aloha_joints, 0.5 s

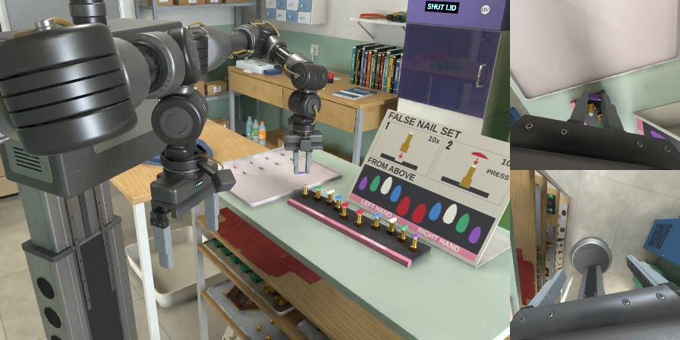R joints 104 20 -89 138 -84 12 -152, 362 -135 1097, 0 0 -100, 0 -100 0, 110. L joints 86 96 -109 122 -70 -12 58, 257 554 934, 0 0 -100, 83 56 0, 24. Torso joints 827. Base. Camera 754 -617 1489, -45 80 -40, 87 49 -1
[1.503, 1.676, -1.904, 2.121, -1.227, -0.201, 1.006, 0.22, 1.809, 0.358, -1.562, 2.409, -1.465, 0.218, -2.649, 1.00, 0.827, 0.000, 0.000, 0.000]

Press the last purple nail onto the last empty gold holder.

[1.467, 1.546, -1.881, 2.163, -1.222, -0.228, 1.723, 0.17, 1.809, 0.358, -1.562, 2.409, -1.464, 0.218, -2.649, 1.00, 0.827, 0.000, 0.000, 0.000]
